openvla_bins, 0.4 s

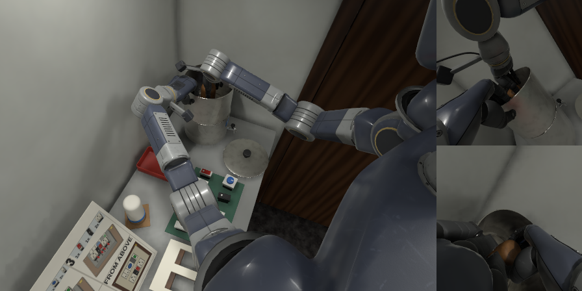R -34 -197 996, -9 58 81, 6 -81 58, 44, tips 15 20 124, 21 80 126, 4 78 126, -13 71 121, -28 73 109. L -85 -159 927, 16 20 97, -50 86 -10, 0, tips 15 -39 124, 21 -54 125, 4 -55 124, -13 -65 120, -27 -77 108. Base. Camera 1638, 9 -58 -81

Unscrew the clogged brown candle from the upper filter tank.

128 129 127 133 97 84 77 128 128 128 128 128 128 128 128 128 128 128 128 128 128 128 128 128 128 128 128 128 0 128 128 128 128 128 128 128 128 128 128 128 128 128 128 128 128 128 128
